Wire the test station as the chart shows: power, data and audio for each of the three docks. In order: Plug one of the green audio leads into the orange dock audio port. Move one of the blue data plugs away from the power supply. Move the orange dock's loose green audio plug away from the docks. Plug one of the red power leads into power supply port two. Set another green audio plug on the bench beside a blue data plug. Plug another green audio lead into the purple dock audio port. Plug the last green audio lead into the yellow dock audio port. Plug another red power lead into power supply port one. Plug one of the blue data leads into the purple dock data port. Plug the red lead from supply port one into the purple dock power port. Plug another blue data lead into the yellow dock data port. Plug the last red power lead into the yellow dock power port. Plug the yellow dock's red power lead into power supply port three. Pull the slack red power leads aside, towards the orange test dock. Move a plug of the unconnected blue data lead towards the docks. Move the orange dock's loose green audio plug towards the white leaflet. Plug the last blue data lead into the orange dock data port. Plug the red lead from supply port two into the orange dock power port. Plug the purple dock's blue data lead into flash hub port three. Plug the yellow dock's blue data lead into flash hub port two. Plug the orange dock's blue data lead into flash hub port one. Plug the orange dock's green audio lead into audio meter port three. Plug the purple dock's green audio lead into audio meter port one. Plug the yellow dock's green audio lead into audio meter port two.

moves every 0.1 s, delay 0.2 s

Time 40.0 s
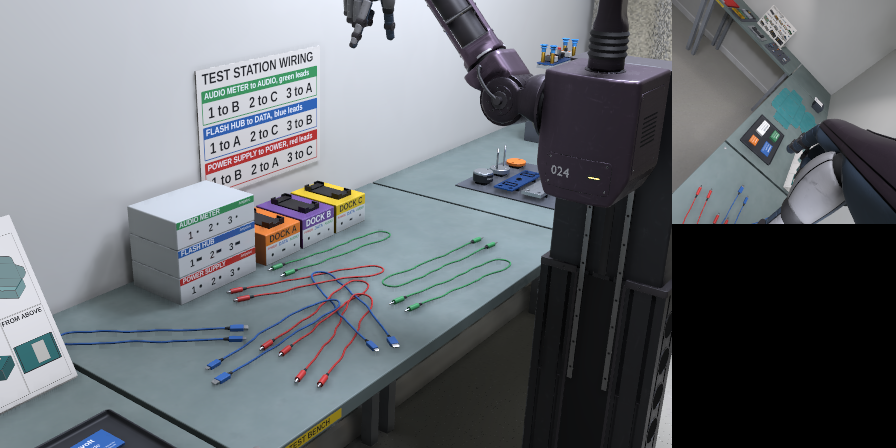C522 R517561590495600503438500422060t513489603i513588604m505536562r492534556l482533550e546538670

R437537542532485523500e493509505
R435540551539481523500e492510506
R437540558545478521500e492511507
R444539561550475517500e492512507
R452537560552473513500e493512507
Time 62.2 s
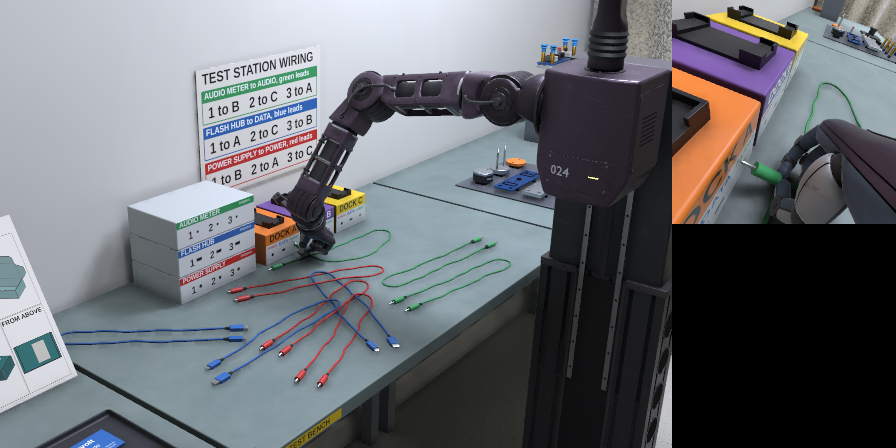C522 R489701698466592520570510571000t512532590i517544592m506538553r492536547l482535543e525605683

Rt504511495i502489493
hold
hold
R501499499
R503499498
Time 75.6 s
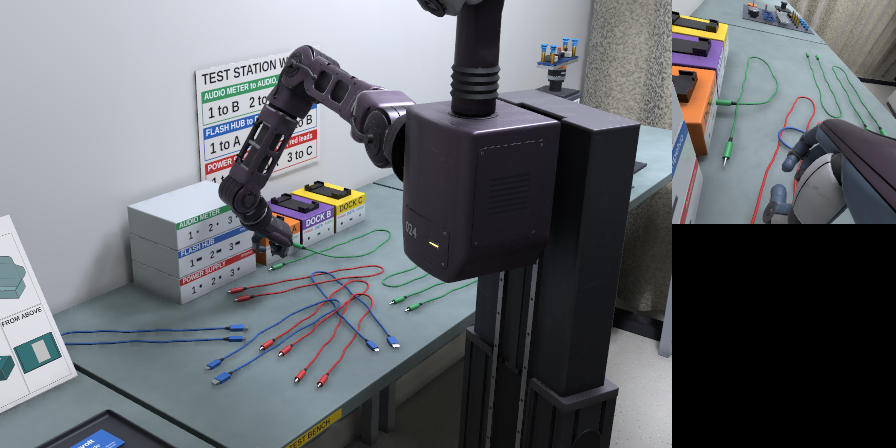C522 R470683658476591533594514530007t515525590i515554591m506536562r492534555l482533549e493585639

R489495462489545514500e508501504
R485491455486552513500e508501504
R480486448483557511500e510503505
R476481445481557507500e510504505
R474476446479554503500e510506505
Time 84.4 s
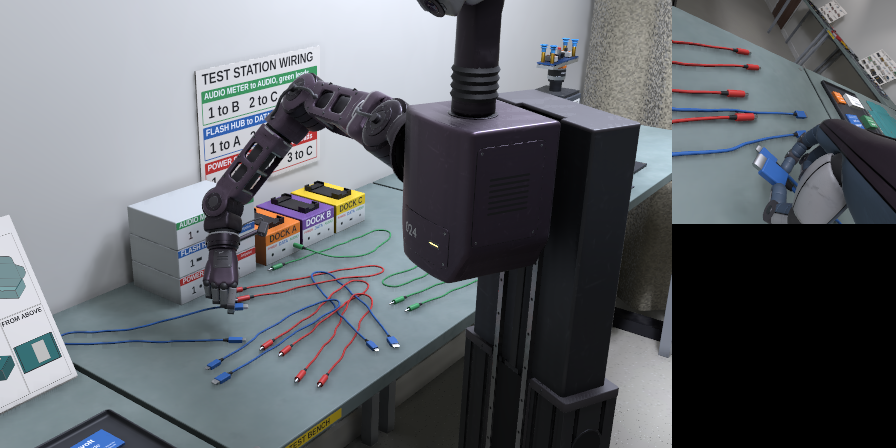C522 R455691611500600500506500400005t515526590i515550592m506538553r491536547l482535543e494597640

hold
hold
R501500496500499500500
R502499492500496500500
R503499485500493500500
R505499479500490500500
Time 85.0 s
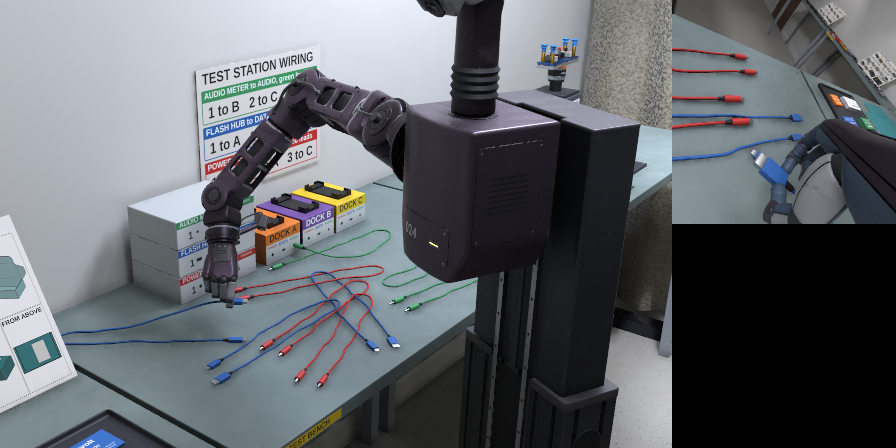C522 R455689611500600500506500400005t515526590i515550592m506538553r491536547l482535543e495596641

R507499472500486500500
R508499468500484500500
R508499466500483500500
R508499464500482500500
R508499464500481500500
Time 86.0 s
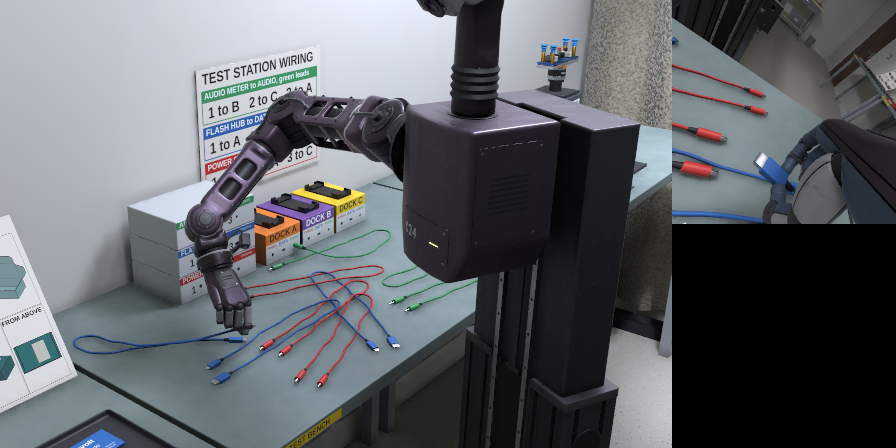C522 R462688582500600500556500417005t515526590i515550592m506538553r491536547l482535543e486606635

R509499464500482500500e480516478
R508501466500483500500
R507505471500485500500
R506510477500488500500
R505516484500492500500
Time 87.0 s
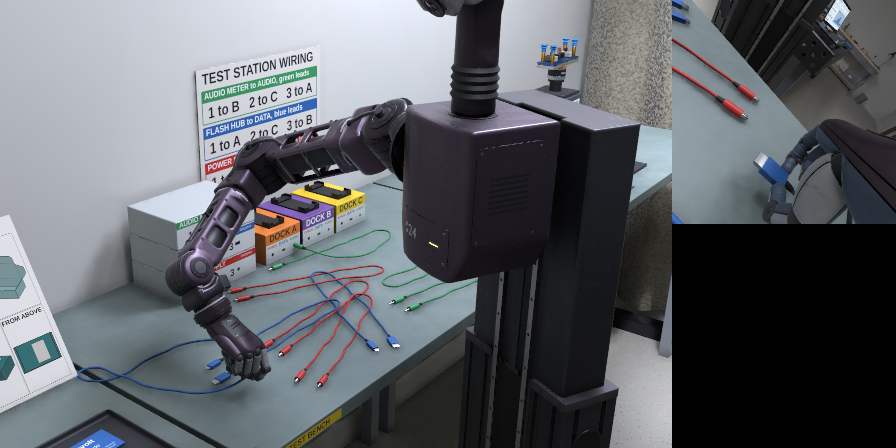C522 R468697556500600500587500451005t515526590i515550592m506538553r491536547l482535543e473622617

R501507499
R501504499
hold
hold
hold
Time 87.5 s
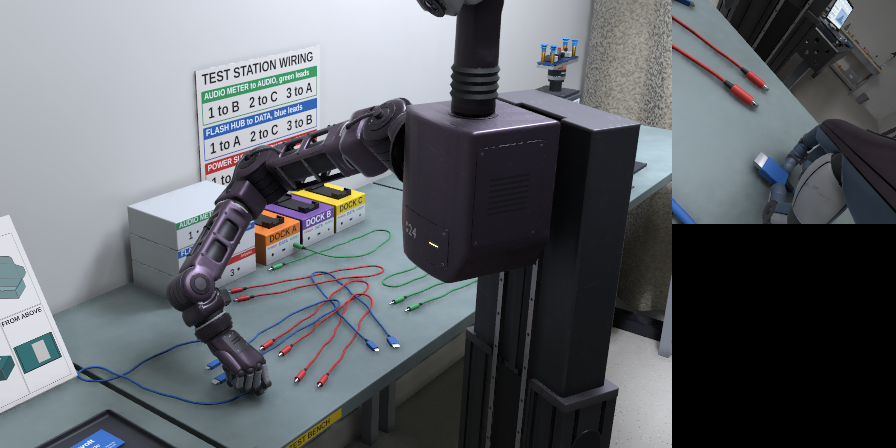C522 R468703556500600500587500451005t515526590i515550592m506538553r491536547l482535543e473625615

hold
Rt500508497i502491495
R501500501
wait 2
R501499499
hold
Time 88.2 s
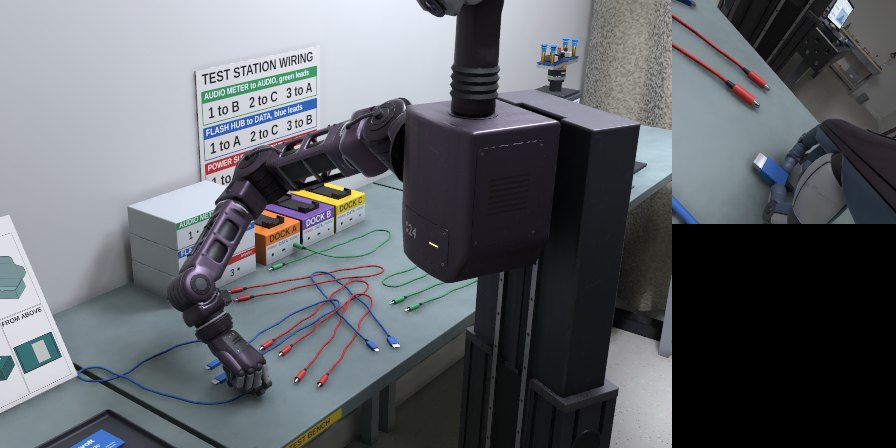C522 R468703556500600500587500451005t515526591i516550592m506538553r491536547l482535543e473625615

hold
Rt500505498i501495497
Rt500501500i500499500
Rt500498500i500502500
Rt500496500i500504500
Rt499493500i499509499m500500501r500500501l500499501
Rt499493500m500499505r500498503
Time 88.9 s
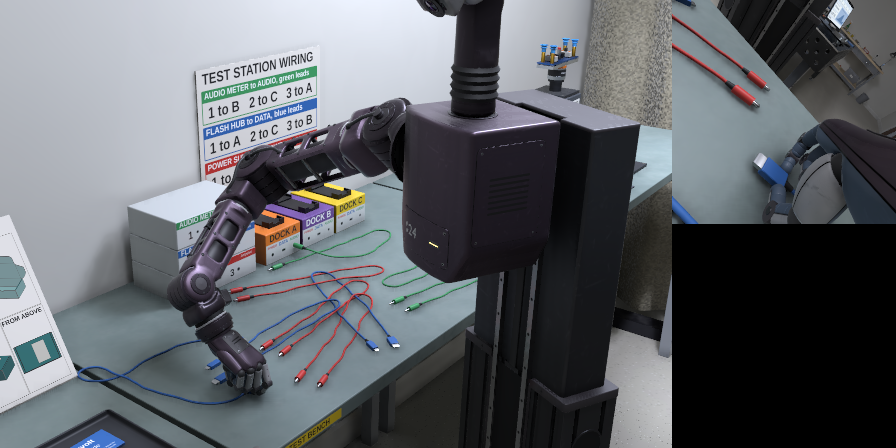C522 R468703556500600500587500451007t515525591i516551592m506538553r491536547l482535543e473625615

Rt499497500m500499506r500499505l500499503
Ri499501500m500499506r500499503
Rt500502500m500500504r500500502l501499505
Rt500501500m500500503r500500502
Rl500500502
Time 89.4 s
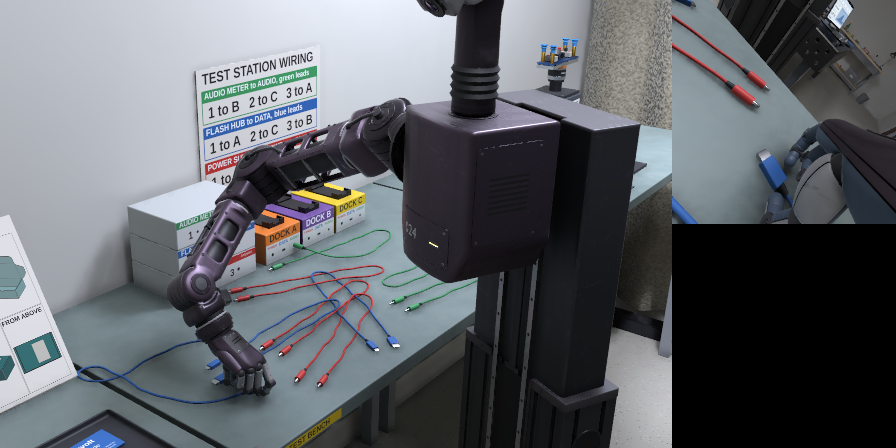C522 R468703556500600500587500451017t514518591i515560591m506536559r491534551l481534545e473625615

Rr500500502l500500502
Rr500500502
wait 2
R501496499r500500501
R501491499
R501482499
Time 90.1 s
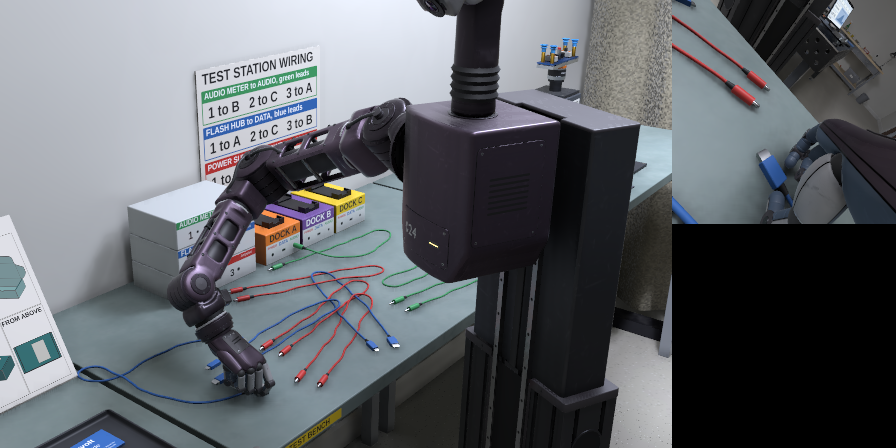C522 R468703556500600500587500451016t514519591i514559591m506536562r491534555l482533550e473625615

R500474499
R500469499
R501470500
R501475500
R501483499e499490504
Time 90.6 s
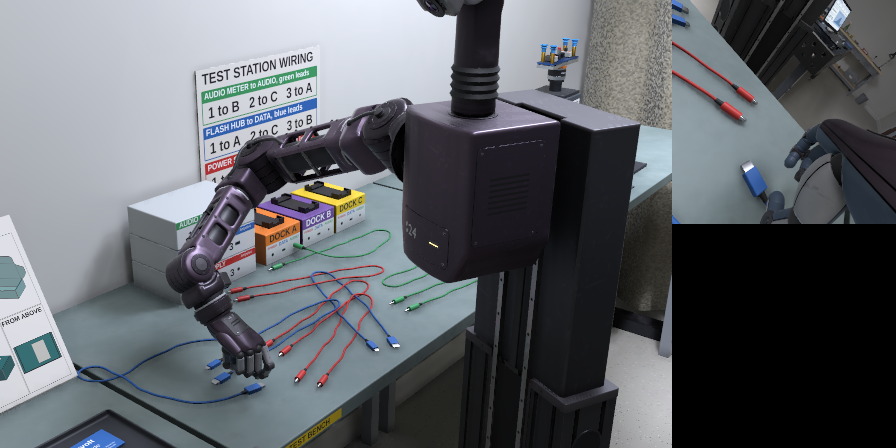C522 R468693556500600500587500451016t514519591i514559591m506536562r491534555l482533550e473621618

hold
R501497499
hold
hold
hold
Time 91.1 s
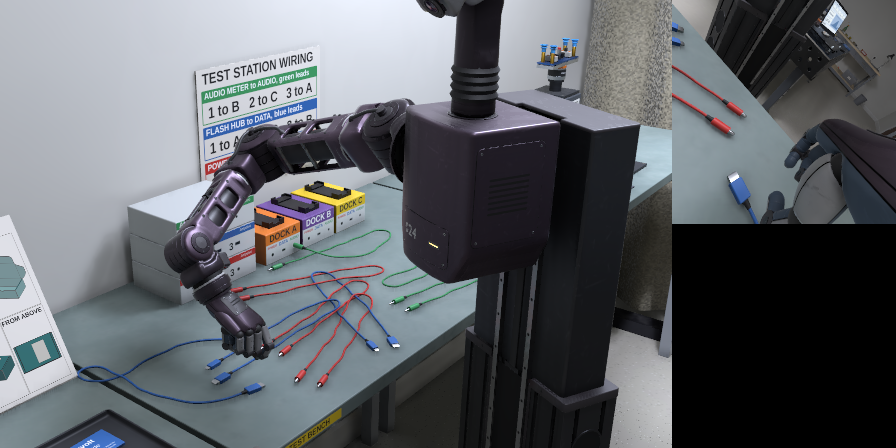C522 R468685556500600500587500451016t514519591i514559591m506536562r491534555l482533550e473617620

B498499504
B492498515
B483496530
B474493544
B467491557
B464489564
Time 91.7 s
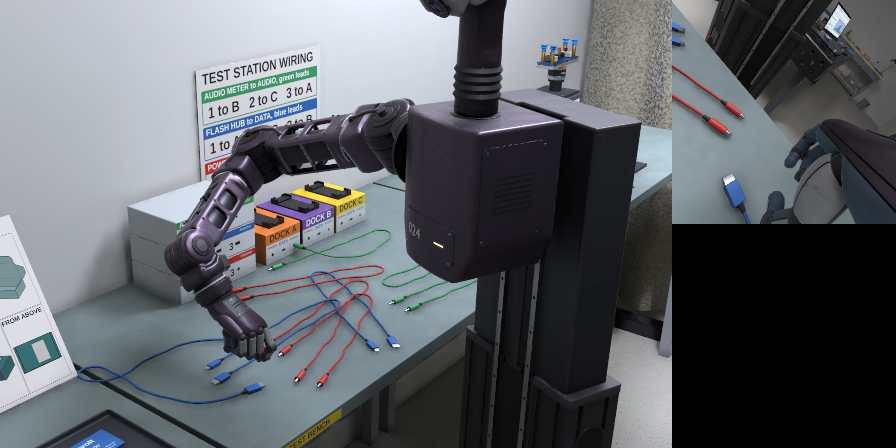C522 R470685554500600500589500455016t514519591i514559591m506536562r491534555l482533550e472617618

B462488569
B462488569
B464489565
B469491556
B474493545
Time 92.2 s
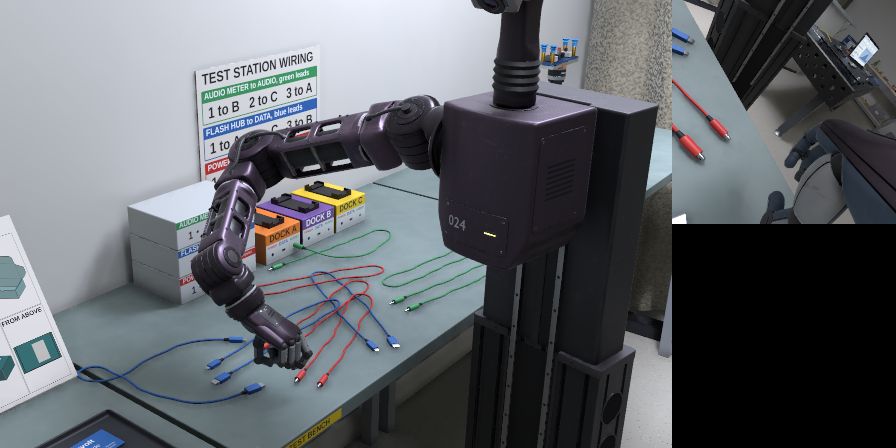C522 R484685547500600500598500478016t514519591i514559591m506536562r491534555l482533550e471617609

B482495531
B491498516
hold
hold
hold
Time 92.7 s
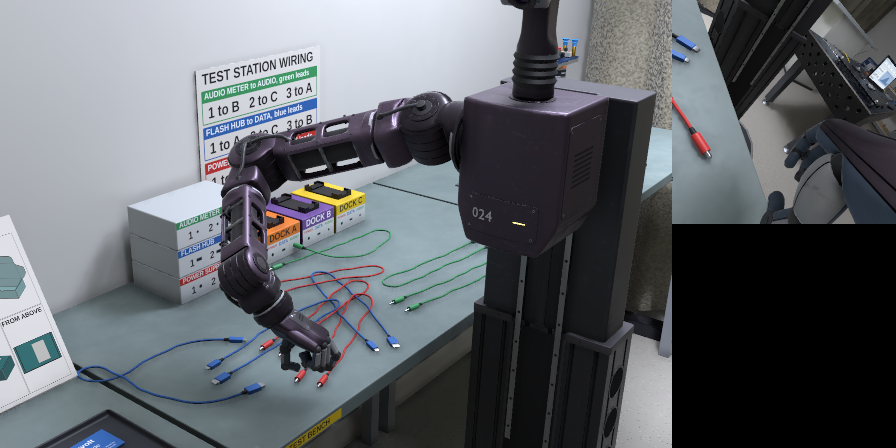C522 R494685544500600500600500492016t514519591i514559591m506536562r491534555l482533550e471617603

R501500500
hold
hold
hold
R500500505501499500500t500502500i500498500
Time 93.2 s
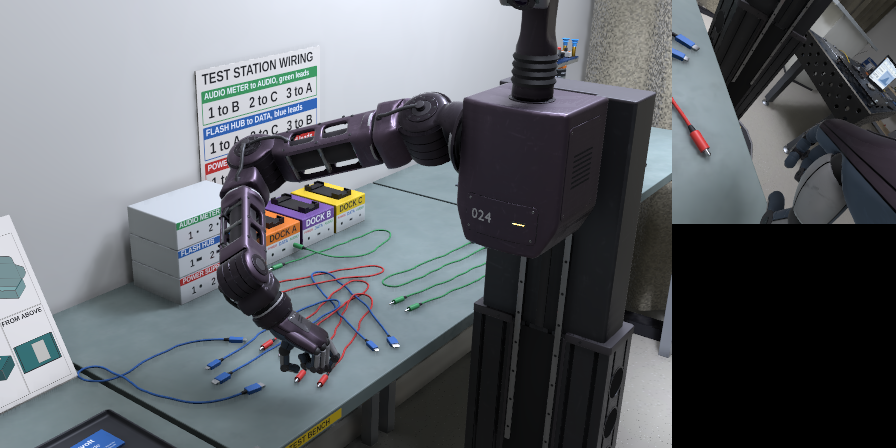C522 R494685543500600500600500492016t514519591i514559591m506536562r491534555l482533550e471617603

R500500512501497500500t500503499i500498499
R499500523502494500500t501505500i501496500
R497499533503492500500t500510500i501490500
R496499543505490500500t500501500i500499500
R495500550506488501500t500502498i500497498m500500498r500500498l500500498
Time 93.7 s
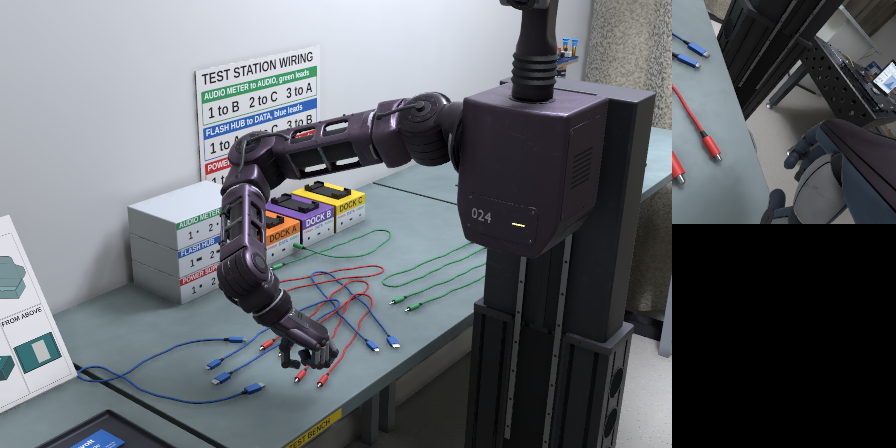C522 R493685548500600501600500497012t514522590i514557591m506536562r491534555l482533550e472616606

R495500555506486501500t500499500i500495500m500500501r500499500l501500500
R495500556506486501500t500502500i500496501
R495500556506486501500t500503501i500497501r500500501l500500501
R495500555506486501500t500503500i500498500
R495500556506486502500t500503500
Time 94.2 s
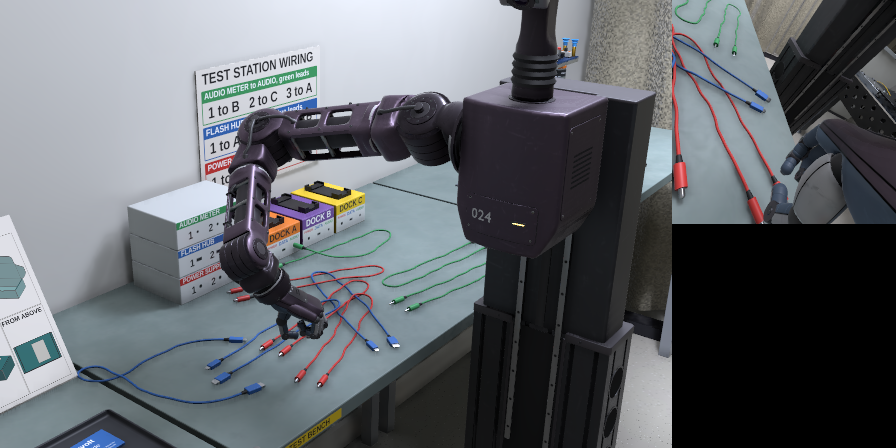C522 R491685571498600509599500516004t514526590i515550591m506536562r491534555l482533549e475608618

R495500556506487502500t500503500
R495500556506487502500t500501499i500498499m500500499
R496500556506486503500t501504498i501495498m500500498r500500498l501500499
R495499556506486503500t500501500i500499500m499500500r501500500l501500500
R495499555506486503500t501504499i501497499m500500499r500500499l500500499
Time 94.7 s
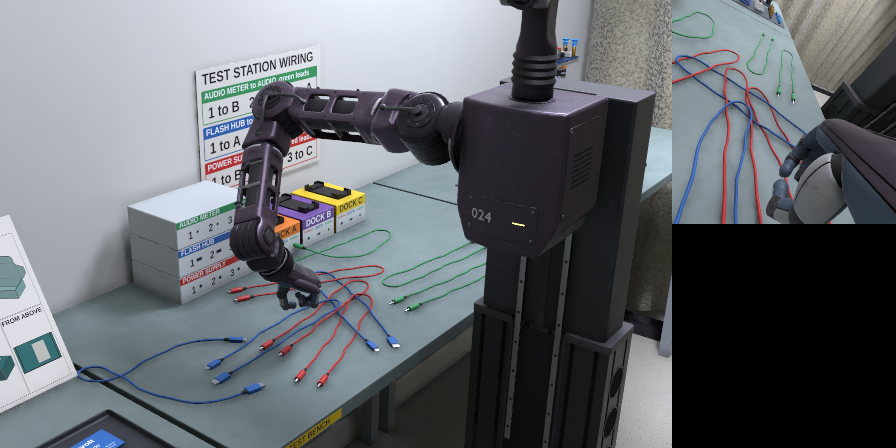C522 R487685604492598518591500541000t514530590i515547591m506536562r491534555l482533550e481598630

R495500555505486504500t500500501i500503501m500500501r500500501l500500501
R495500556505486504500e513484512
R495499556505487504500i499502501
R495499556505487504500
R496499556504486504500
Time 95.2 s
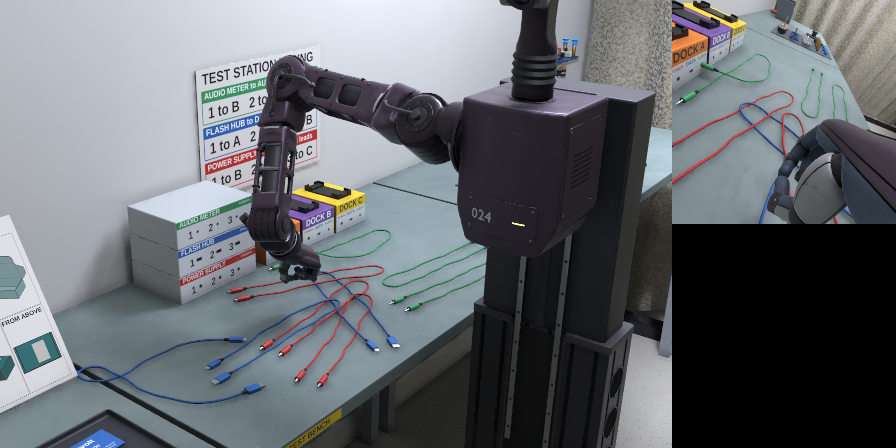C522 R484686630482596523580500561000t515533590i516546591m506536562r492534555l482533550e487588637

R495500555504486504500
R496501553504487505500
R496502552504487505500
R496507545503489504500
R496512536502491503500
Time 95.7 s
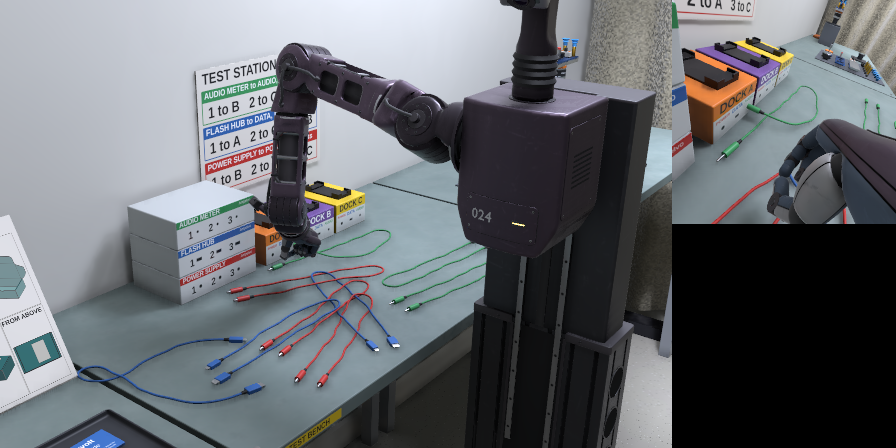C522 R481686663468592524561500579000t515532590i515547592m506536562r492534555l482533550e491582639

R496515523501495502500
R497516513501497502500
R498514506
R499510501
R499505499
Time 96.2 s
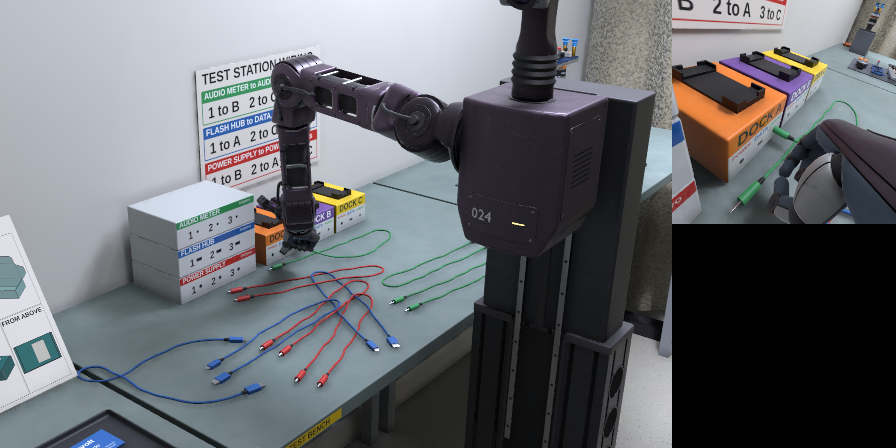C522 R479692680461589522549500587000t515532590i515547592m506536562r492534555l482533550e488589637

R500502498
hold
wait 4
R500499498
hold
hold
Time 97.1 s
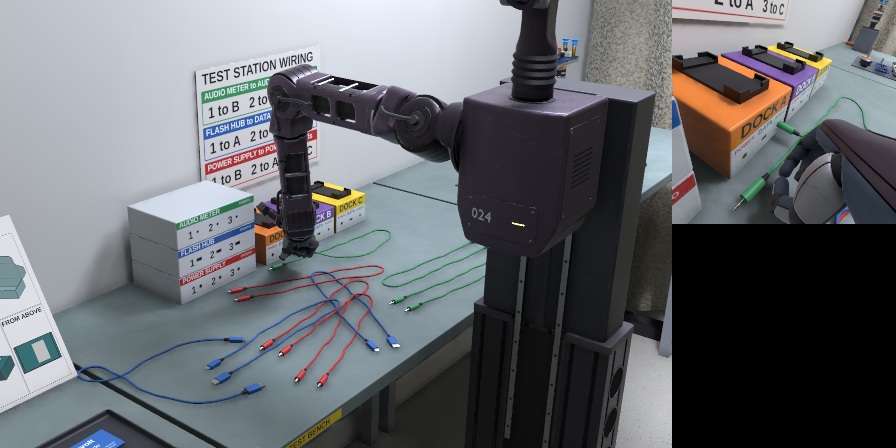C522 R478695680460589522549500587000t515532590i515547592m506536562r492534555l482533550e487592636

hold
R497501502
R493503505
R488506509
R485508512
R487509511
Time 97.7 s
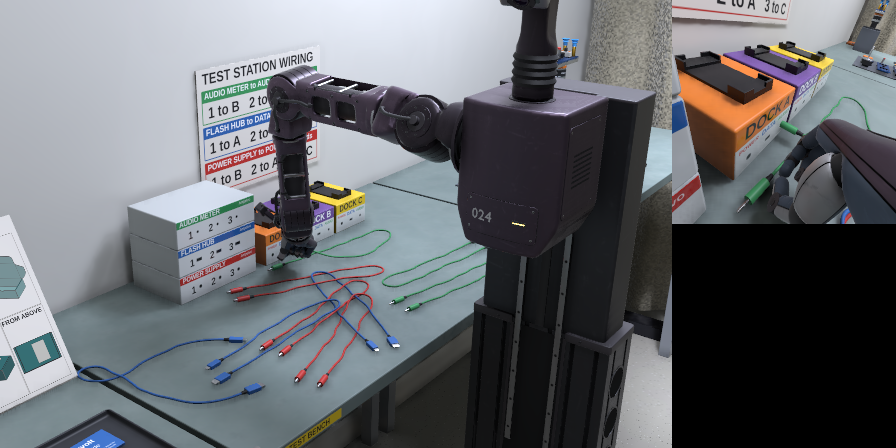C522 R477696681460589522549500587000t515532590i515547592m506536562r492534555l482533550e487593636

R491509507
R496509502
R500509499
R504507496
R507505492
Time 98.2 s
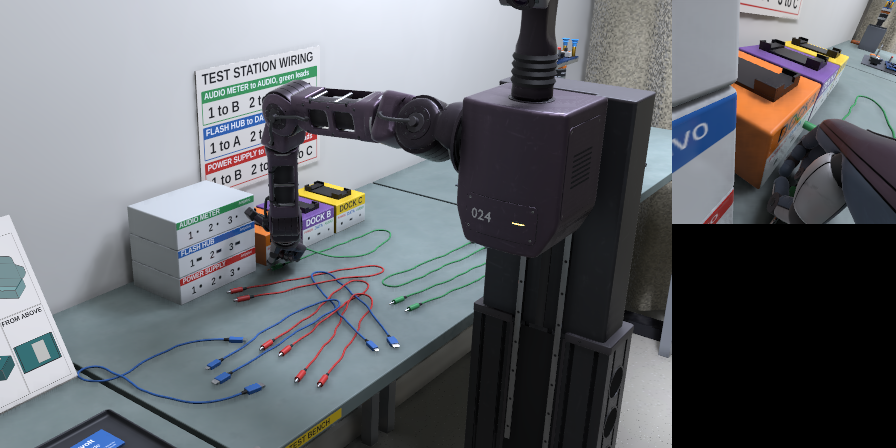C522 R471701686460589522549500587000t515532590i515547592m506536562r492534555l482533550e485600634

R511503488
R512503486t497499501
R513503485t496499501
R513502484t496498501
R513501485
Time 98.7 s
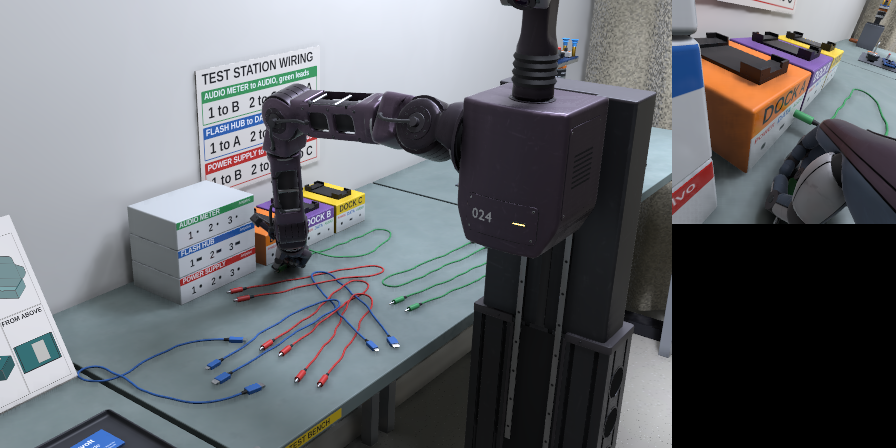C522 R475702683460589522549500587000t517533590i515547592m506536562r492534555l482533550e484601633

R512499486
R510499489
R507499492t501500500
R504500495
hold
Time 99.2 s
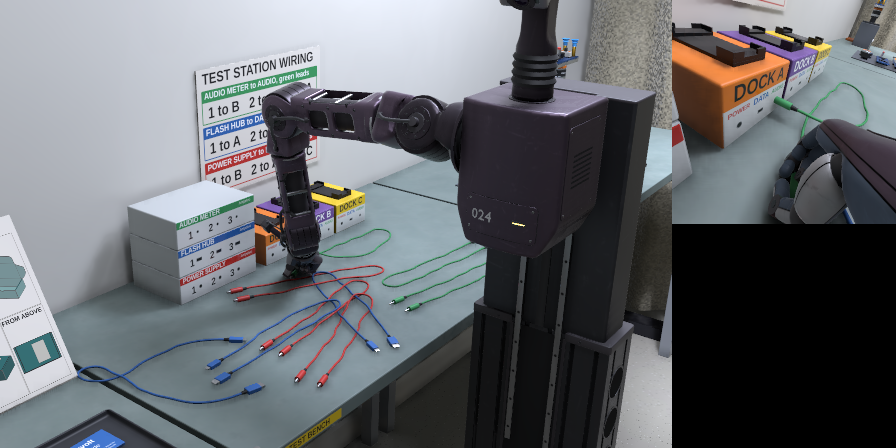C522 R481703676460589522549500587000t513531591i515547592m506536562r492534555l482533550e484600634

hold
hold
R500496500
R499492500m499501501
R499483500
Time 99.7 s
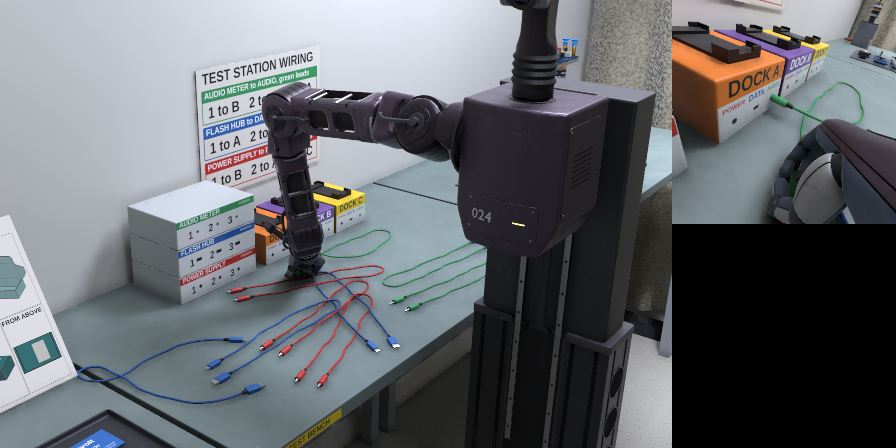C522 R482703675460589522549500587000t514531590i515547592m506536562r492534555l482533550e484600634

R500475500
R500469499
R501468498
R501473498
R501482498
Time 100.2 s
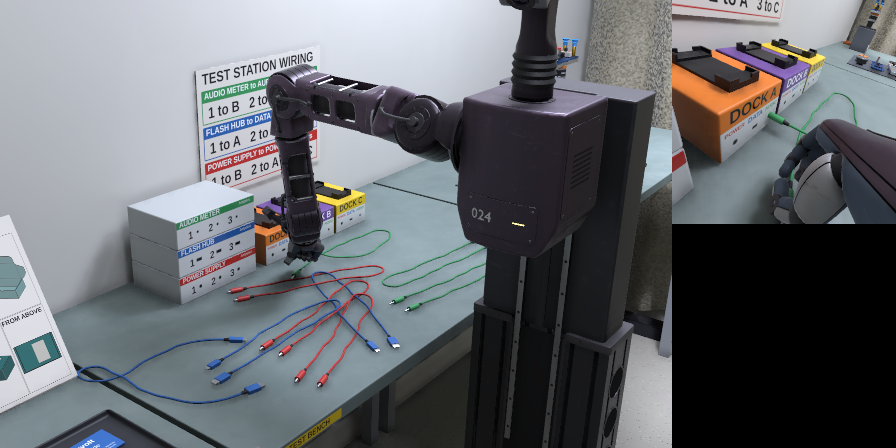C522 R481694675460589522549500587000t514531591i515547592m505537563r492534555l482533550e487590636

R501491498
hold
hold
hold
R500499500500499500500
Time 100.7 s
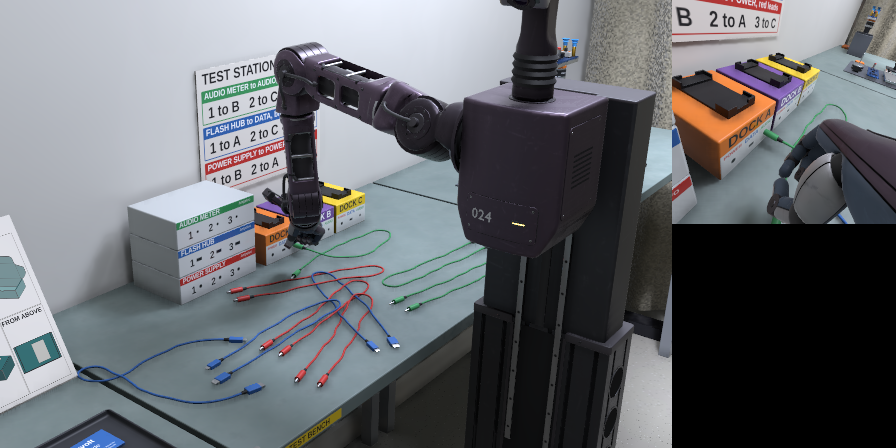C522 R482685675460589522549500587000t514531591i515547592m505537563r492534555l482533550e490582638

R499497503502497499500
R498493509505493498500
R496489514509487497500e496501496
R494485519512481497500e493502494
R491482520513476495500e492503493
R489479519513471494500e493501493
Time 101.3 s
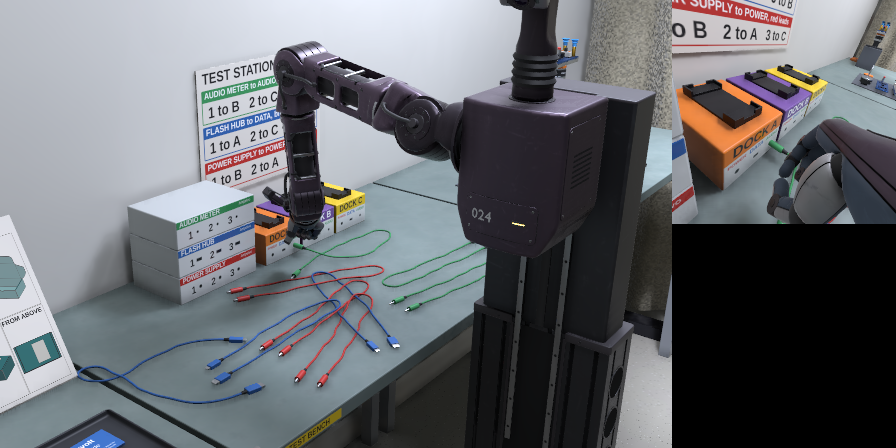C522 R481683679460589524540493591000t514531591i515547592m505537563r492534555l482533550e489582637

R488479515513467492500e493501492
R489481508512465491500e492504492
R492484502509463489500e492504492
R498485499507462486500e493505493
R505486496506462483500e493505493
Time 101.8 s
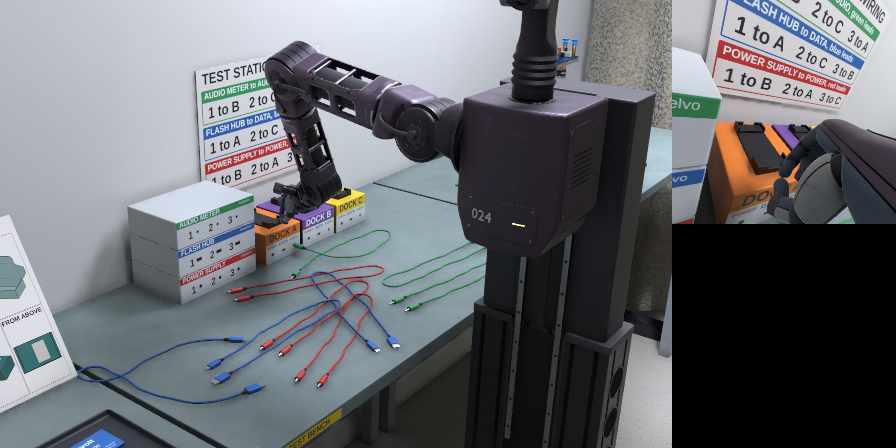C522 R475674687459588523494472596000t514531591i515547592m505537563r492534555l482533550e486582634

R511487494504464482500e494505494
R517489491501468481500e495505495
R520492490499473481500e496505496
R522493490498478482500e497505497
R520494491497483485500e498504498
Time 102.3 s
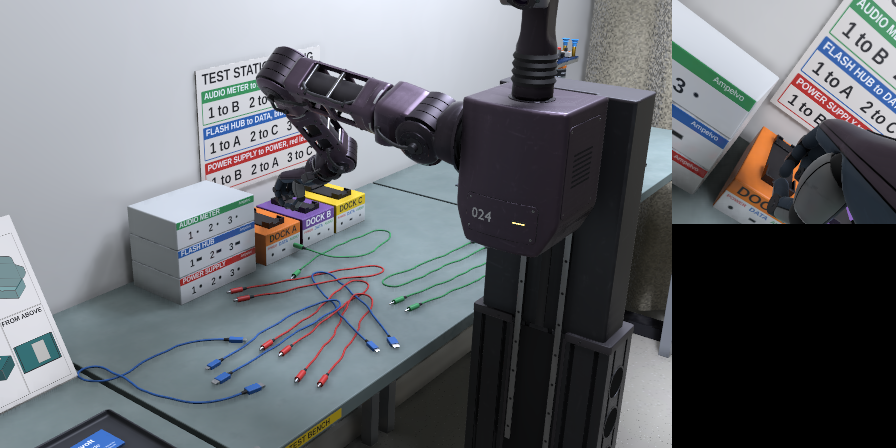C522 R478667686477597508426477563000t514531591i515547592m505537563r492534555l482533550e482584630

R516494493497488489500e498504498
R511496495498493493500e499502499
hold
hold
R500499499
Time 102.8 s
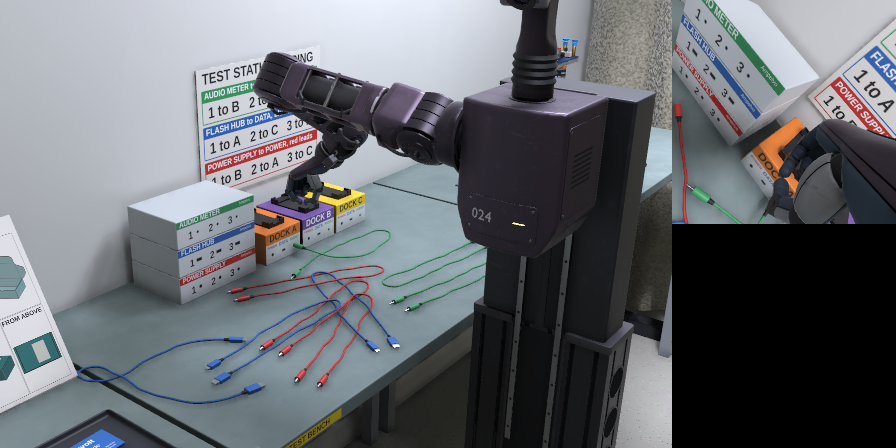C522 R488665682499600500408499540000t514531591i515547592m505537563r492534555l482533550e481586628

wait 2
R500504498i500501500
R500510498t500498500i500503500
R500518499
R500525499t500495500i499504500m500500499
R501533499
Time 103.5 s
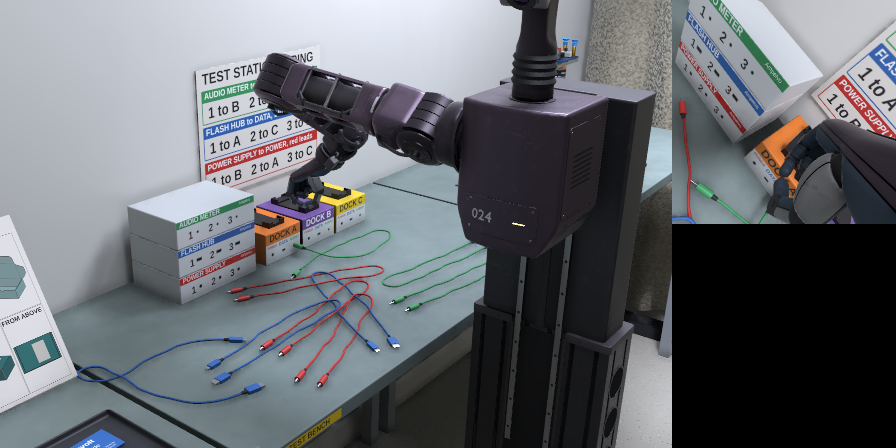C522 R488666682500600500408500540000t514531590i516548592m505537563r492534555l482533550e481586629

R501537499t500496500i499504500
R500539498t500497500
R500537498500500500500
R500529498i500501500
R500522498
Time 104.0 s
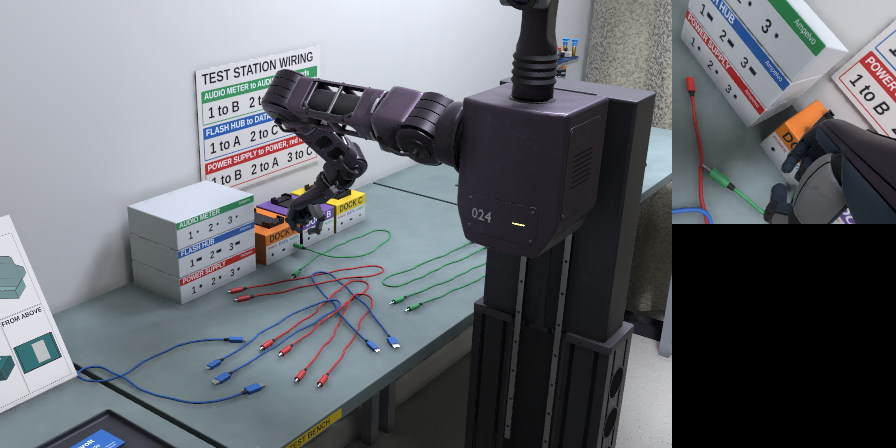C522 R488684682500600500408500540007t514526590i515553592m505537562r492534555l482533550e485596634

R500514499
R500509499
R500504498
hold
hold
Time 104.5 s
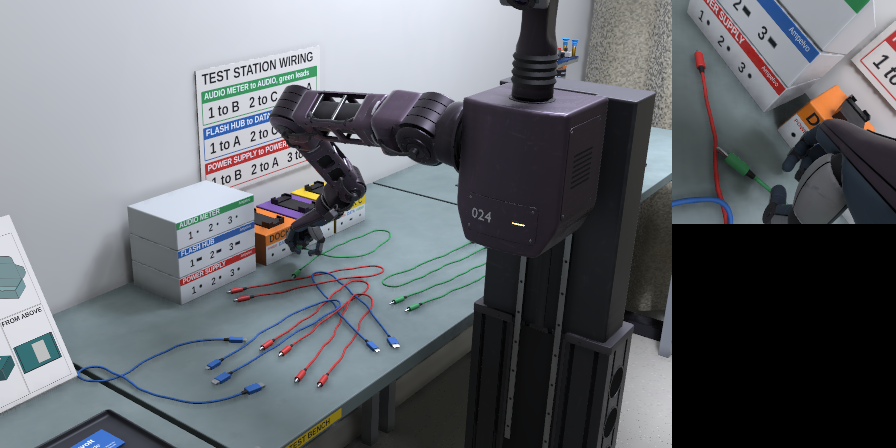C522 R488695682500600500408500540008t514525590i515554592m505537562r492534555l482533550e488603637

hold
R499502497
R496506495
R494510492
R493513491
R495513493
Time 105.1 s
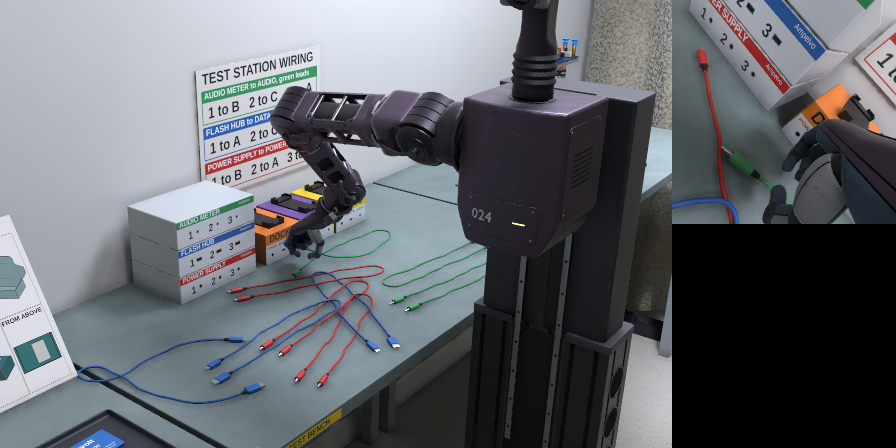C522 R488696681500600500408500540008t514525590i515554592m505537562r492534555l482533550e488603637

R497512495
R499509497
R500506499
R500503499
hold
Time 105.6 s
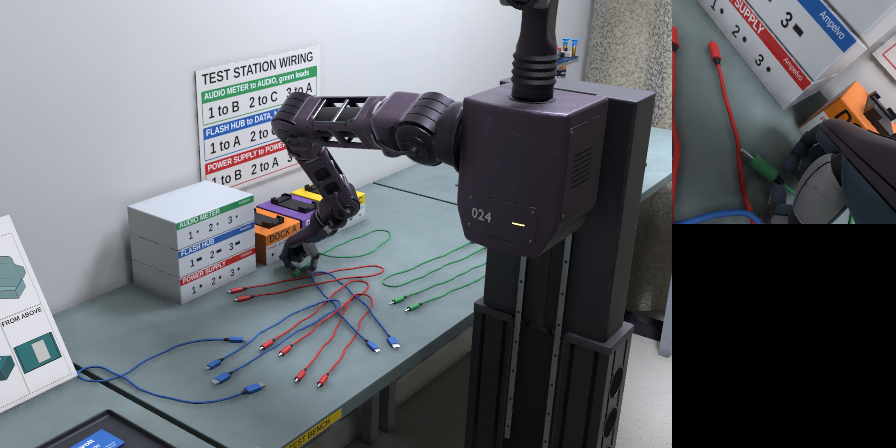C522 R485703679500600500408500540008t514525590i515554592m505537562r492534555l482533550e489606637

hold
Rt500505500i500496500
hold
Ri500495500
Ri500496500
Ri500496500
